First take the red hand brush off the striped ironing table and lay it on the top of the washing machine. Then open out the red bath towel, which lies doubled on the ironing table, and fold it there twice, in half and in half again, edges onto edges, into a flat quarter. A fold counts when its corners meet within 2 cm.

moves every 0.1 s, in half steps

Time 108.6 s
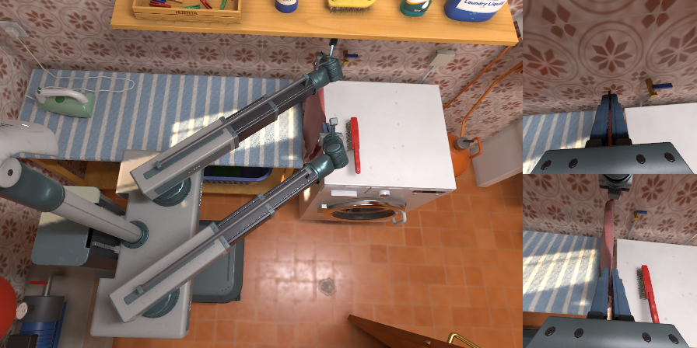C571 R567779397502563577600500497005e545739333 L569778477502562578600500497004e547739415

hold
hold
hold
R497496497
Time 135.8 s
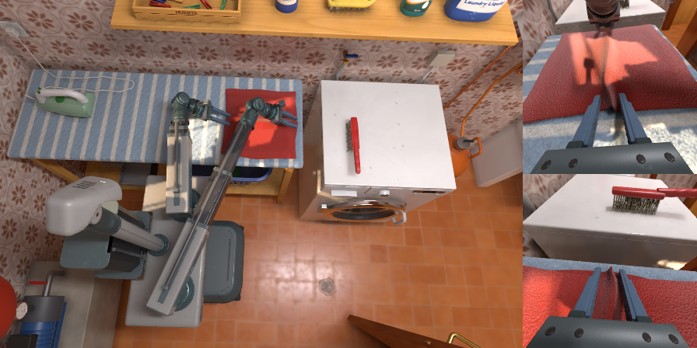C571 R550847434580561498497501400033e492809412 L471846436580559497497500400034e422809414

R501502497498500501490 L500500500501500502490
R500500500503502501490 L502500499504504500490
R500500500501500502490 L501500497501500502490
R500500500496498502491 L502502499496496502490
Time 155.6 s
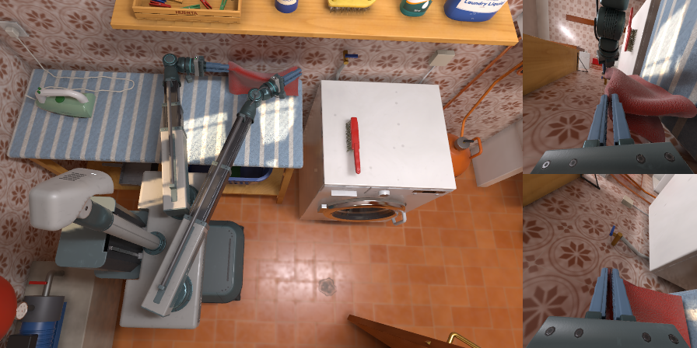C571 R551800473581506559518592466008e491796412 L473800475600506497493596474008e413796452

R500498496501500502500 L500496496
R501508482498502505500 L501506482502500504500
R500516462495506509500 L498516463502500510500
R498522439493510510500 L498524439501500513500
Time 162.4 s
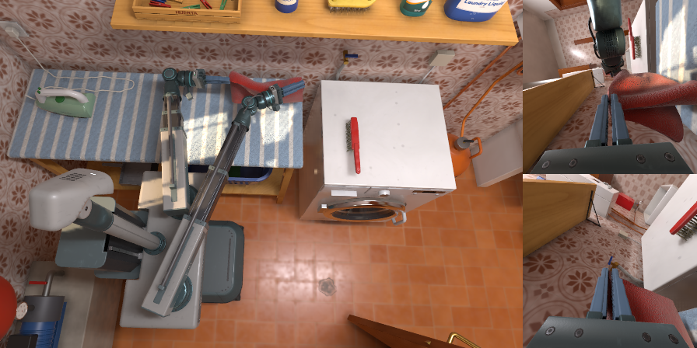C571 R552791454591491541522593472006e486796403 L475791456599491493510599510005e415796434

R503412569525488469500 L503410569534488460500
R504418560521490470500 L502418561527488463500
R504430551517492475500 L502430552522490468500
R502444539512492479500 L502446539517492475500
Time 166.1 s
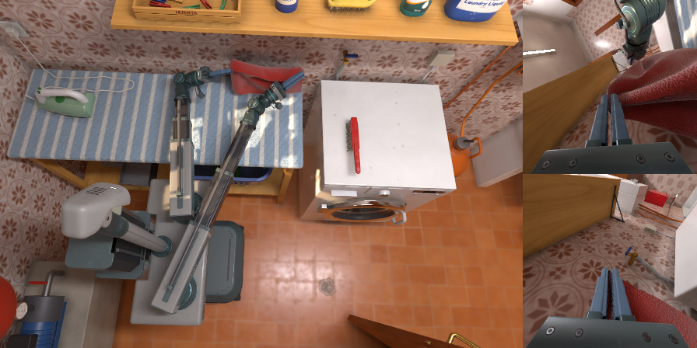C571 R553800469581462545546588490006e493823418 L476800472592462498537587533005e419823448

hold
R497502488499498503500 L499502487499502503500
R494510477498498505500 L495510476496502506500
R490516460497500508500 L493516461495502509500
R490520450495500509500 L492522451494502511500
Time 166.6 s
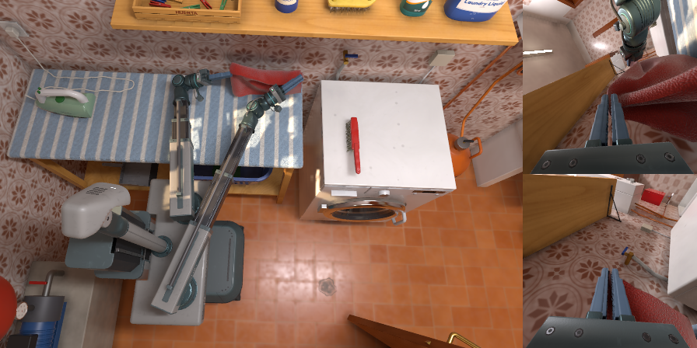C571 R552802465582466546543590489006e491823413 L475802467594466498533589530005e418823444

R489522443494502511500 L494522443492504512500
R492520440494506511500 L493520442492504512500
R493520442494510511500 L495520441494504511500
R494520443493512510500 L495520443496502511500
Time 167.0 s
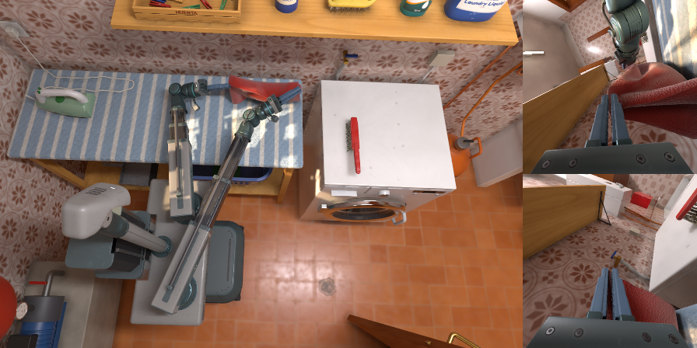C571 R550807455586474545537592484006e487823402 L474807457596473497527593525005e416823433

R495518447495510509500 L495518447496502511500
R497514455497510508500 L497514455495504509500
R499510465499508507500 L497510466497504508500
R498506477498506505500 L498506477
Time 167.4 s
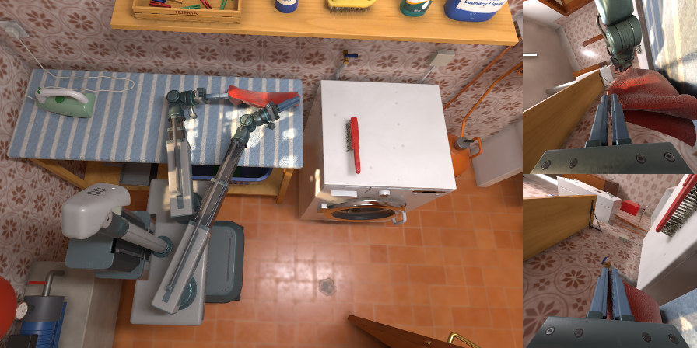C571 R549811444590481538529593479006e484823397 L473811446598480496520595522005e414823425

R500500485 L498502486
L499498494
hold
L500496500498500501500
hold
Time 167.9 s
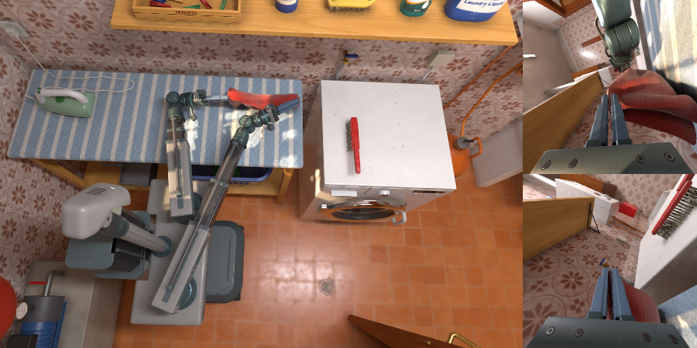C571 R549812442591481537528593478006e483823396 L473812445598481495519596522005e414823423

hold
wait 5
R501490497e499492503 L501490497e500492500
R501476497e499476503 L501474497e500476500
R499458498e501462502 L499458498e501462502
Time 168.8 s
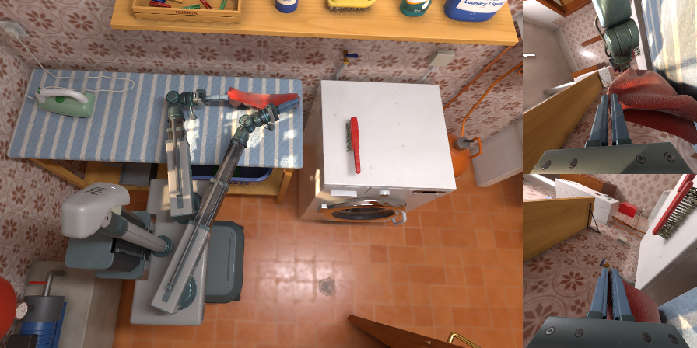C571 R549810442591482537528593478006e483821396 L473810445598482495519596521005e414821423

R499448498e499456503 L499448498e499456503
R499448498e499454503 L499448498e501454502
R501456497e501458502 L499454498e500458500
R501470497e501472502 L499470498e498472501
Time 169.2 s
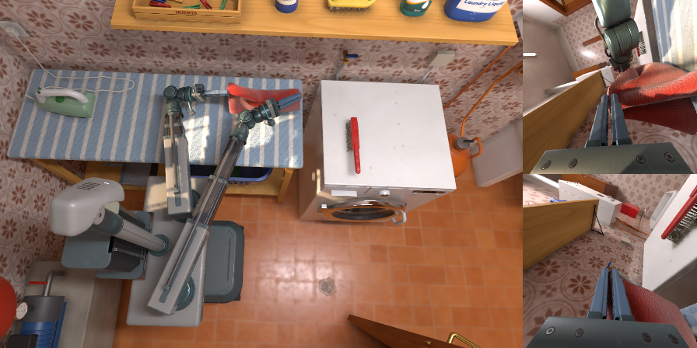C571 R549801442591482537528593478006e483811396 L473801445598482495519596521005e414811423

hold
R499496498
hold
hold
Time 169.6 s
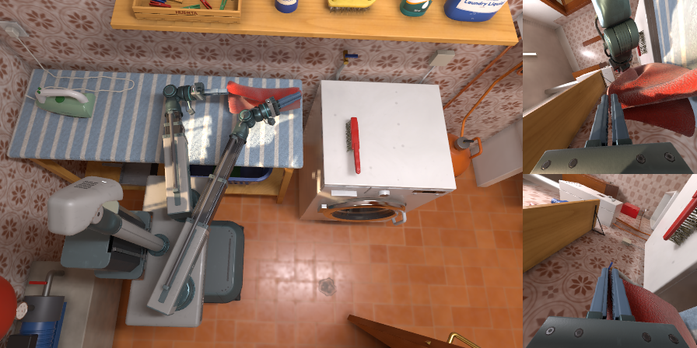C571 R549799442591482537528593478006e483810396 L473799445598482495519596521005e414810423

hold
hold
hold
hold
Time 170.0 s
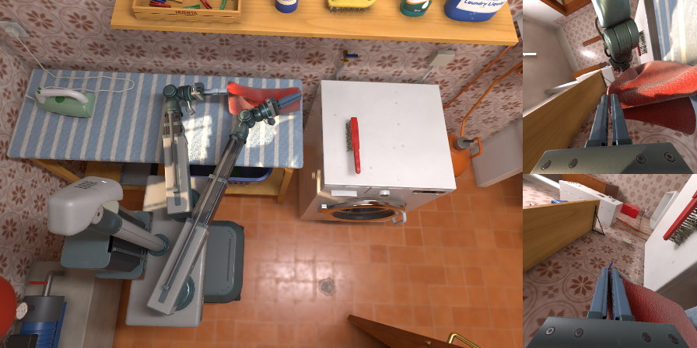C571 R549799442591482537528593478006e483810396 L473799445598482495519596521005e414810423

R499498518498496501500 L498494514
R498498538496492500500 L495494537497500499500
R495500564496486500500 L492496563496500500500
R494498578495482498500 L490496578496498500500
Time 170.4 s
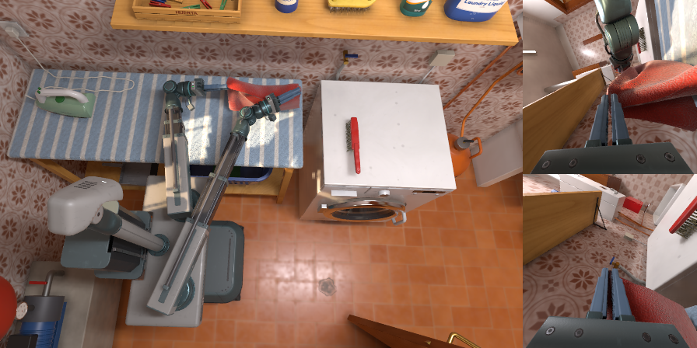C571 R549800450589482543529593477006e484810400 L472799452598481496519596519005e413810431

R493496576495482498500 L490496578496498502500
R495494564497484497500 L491496566496498502500
R496494548497486497500 L493496547
R498494534497490497500 L495496531498500501500
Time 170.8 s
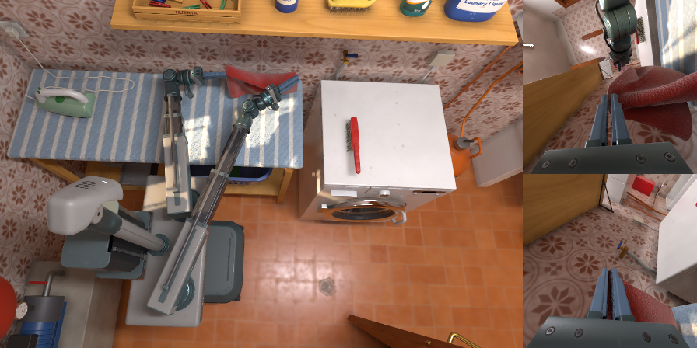C571 R548800465583482554534592478006e487810408 L470799467598482497519597517005e412810444

R499494516 L498494514
hold
hold
L499496498
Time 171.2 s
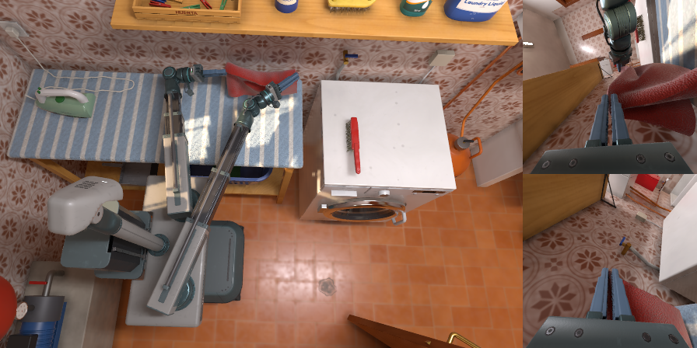C571 R547799467581482555535591478006e488810409 L470799469598482497519597517005e411810446

hold
hold
R501494497
hold
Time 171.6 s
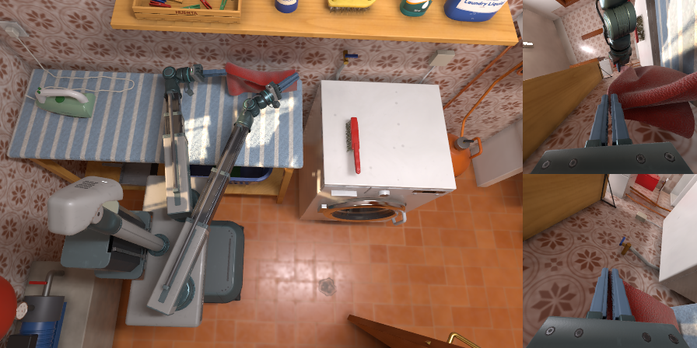C571 R547799467581482555535591478006e488810409 L470799469598482497518597517005e411810447

hold
hold
hold
hold
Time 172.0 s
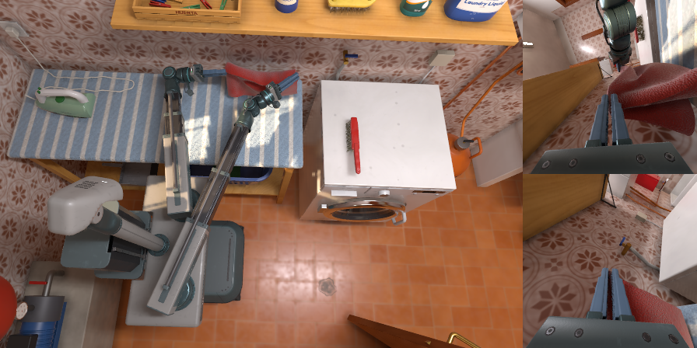C571 R547799467581482555535591478006e488810409 L470799469598482497518597517005e411810447

hold
hold
hold
hold
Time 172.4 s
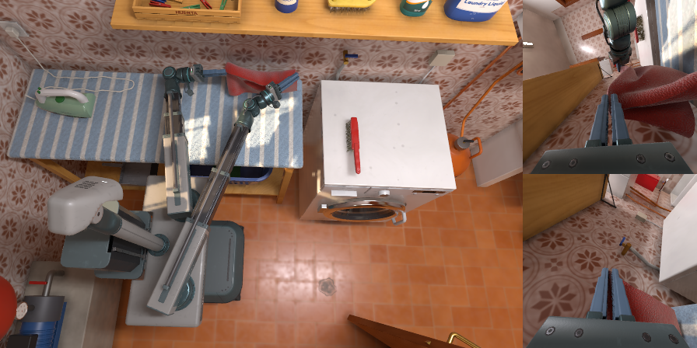C571 R547799467581482555535591478006e488810409 L470799469598482497518597517005e411810447

hold
hold
hold
hold
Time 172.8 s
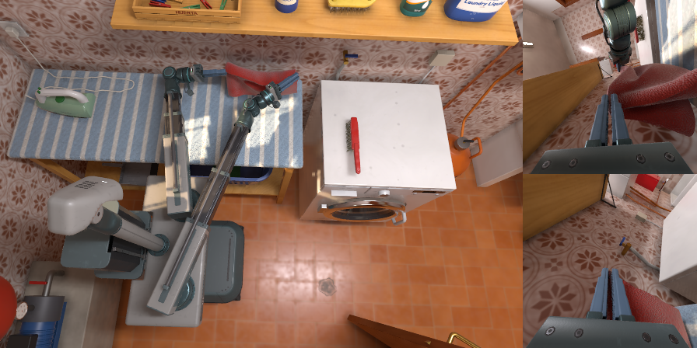C571 R547799467581482555535591478006e488810409 L470799469598482497518597517005e411810447

hold
hold
hold
hold
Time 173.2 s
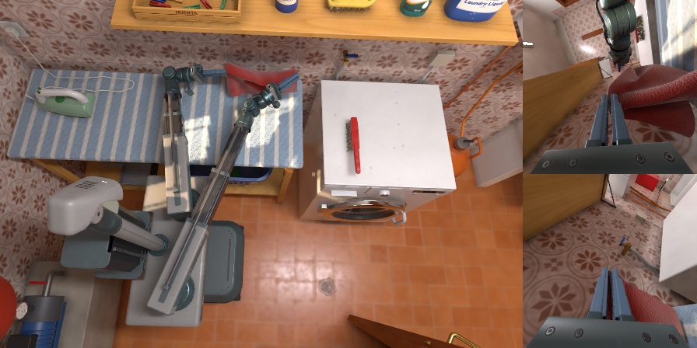C571 R547799467581482555535591478006e488810409 L470799469598482497518597517005e411810447

hold
hold
R502504486499502503500 L502502486500500504500
R505512469496504506500 L506510471499500507500
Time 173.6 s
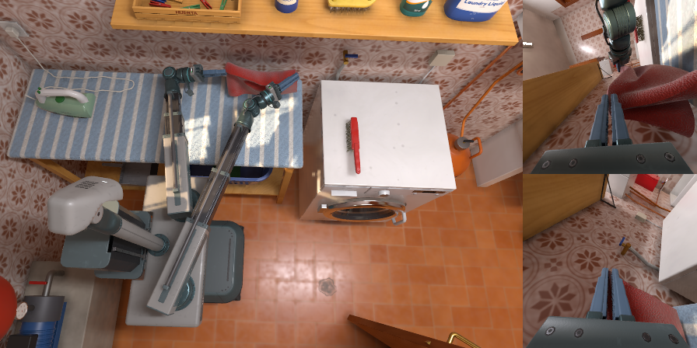C571 R548800466582483555534591478006e488810408 L470800469598483497518597517005e411810446

R508520450493506510500 L509520452501500511500
R511526438492508512500 L509526439500500515500
R510528431492512512500 L510530431500500515500
R508526432492514512500 L508528432500502515500
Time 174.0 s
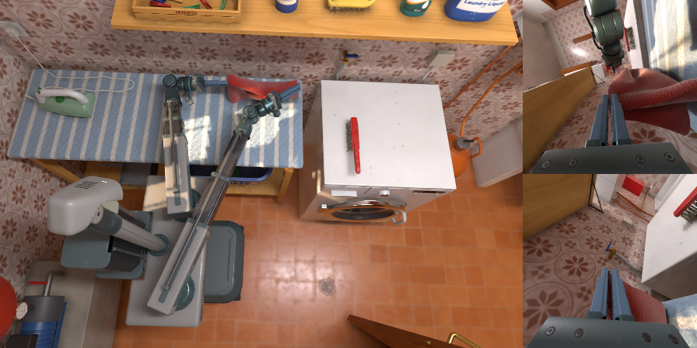C571 R550806454586492551525592471006e487810399 L472805457600492497509598517005e413810434

R505524440494512511500 L507524439501502513500
R505520449496510511500 L505520449501502511500
R504514461497508508500 L504514461500502509500
R503510472496506506500 L501510473501502506500
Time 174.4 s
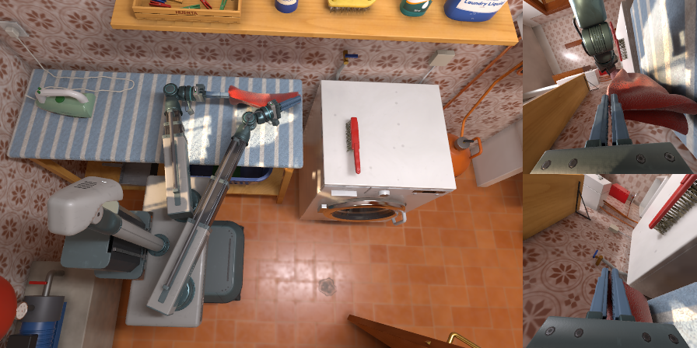C571 R551810444590500544517593467006e485810393 L473810446600500496501599517005e414810424

R501504484497504503500 L500504485
hold
hold
hold
hold
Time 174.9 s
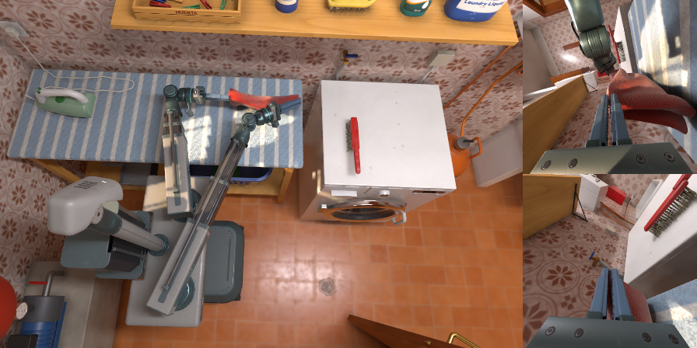C571 R551811442590501543515593465006e485810392 L473811444600501495500599517005e414810423

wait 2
R500506487492500502500 L500506487500502504500
R499516474483500501500 L499516474500502509500
R498528461474500506500 L498530461494504516500
R497540455468500508500 L498542453489506523500
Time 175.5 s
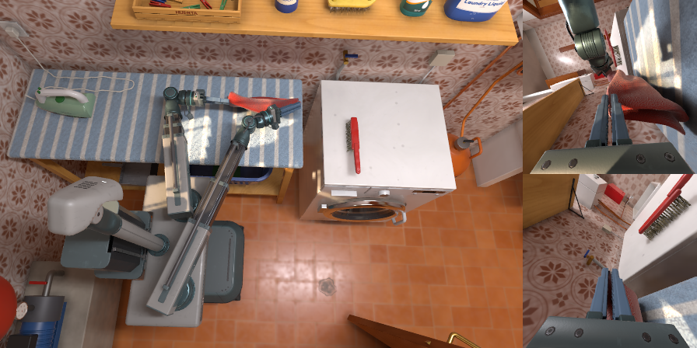C571 R550815438590508543514588455006e484810388 L473815440600507493494599516005e414810420

R498546453467500511500 L498548453475508527500
R497548455470500512500 L497550455462508528500
R495546460473498513500 L495546460456504529500
R494542463474498510500 L496542462454500528500
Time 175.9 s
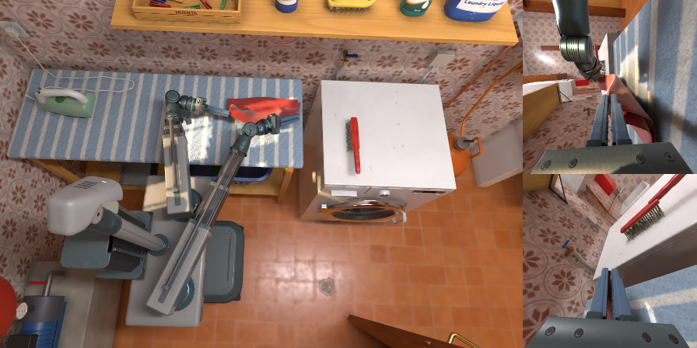C571 R550825429589524540507577437006e484810381 L472825431596524485475596493005e415810416

R496538467474496510500 L496536467454498528500
R495534469473494508500 L495534471454496528500
R495532471474492506500 L496532473454494528500
R496528473474492506500 L495528471454490528500
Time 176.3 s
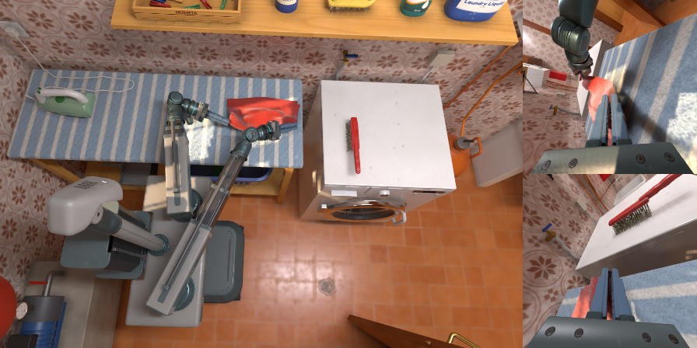C571 R548833422585537538506564423006e485810376 L471833425590537477457581461004e418810414

R496528473474490506500 L496526473454488528500
R496526473476488505500 L494526474455488527500
R496522473478488504500 L494522474461488525500
R495520476482490504500 L495518476468488521500
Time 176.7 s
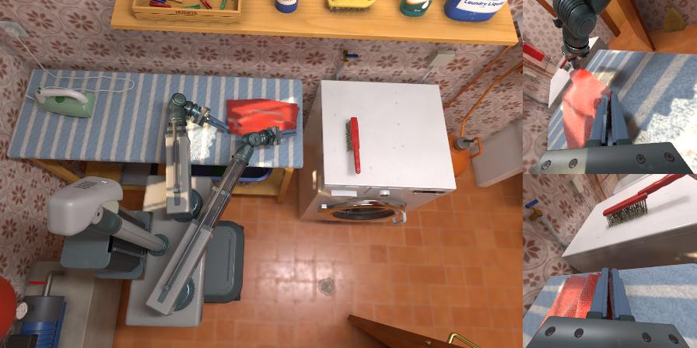C571 R548838418581545537510552415006e486810371 L471838420585545472449558437005e420810412

R497514479486492502500 L497514479475490518500
R497510484490494502500 L497510484483492515500
R498504490494498501500 L498506490491496509500
hold
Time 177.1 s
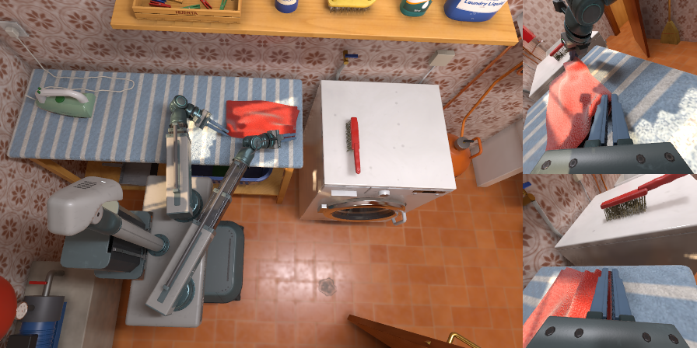C571 R547842414578550537514543411006e487810369 L470842416581550471448541425006e421810410

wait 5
R499500498
hold
hold
R501498497500498500500
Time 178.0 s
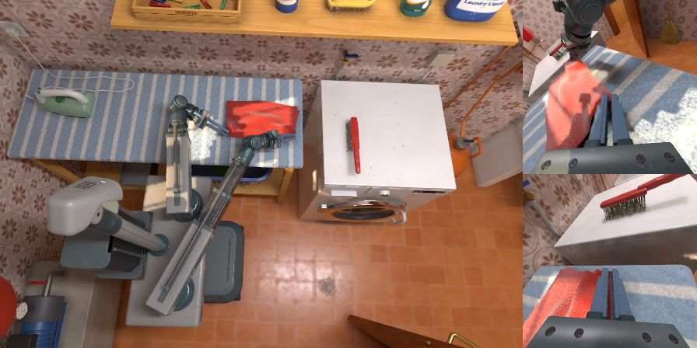C571 R547842414578551536514543411006e487810369 L470842416581550471448541425006e421810410

hold
R499492498 L501494497
R499480498e499484503 L501480497e500484500
R499462498e499466503 L499464498e500466500
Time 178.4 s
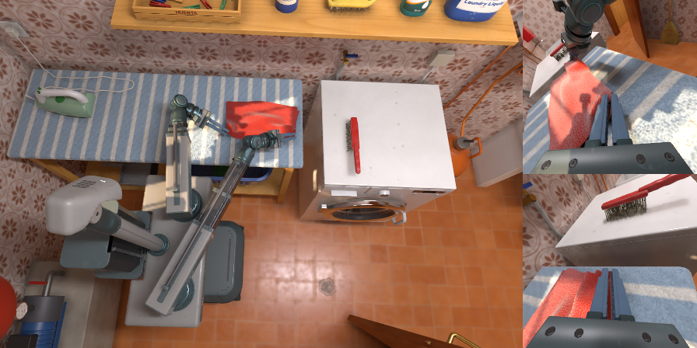C571 R547840414578551537514543411006e487809368 L470839416581550470448540425005e421809410

R499450498e499456503 L498450496e498456501
R499444498e498454501 L499444498e498454501
R499448498e499454503 L499448498e498454501
R499460498e502462504 L499458498e500462500
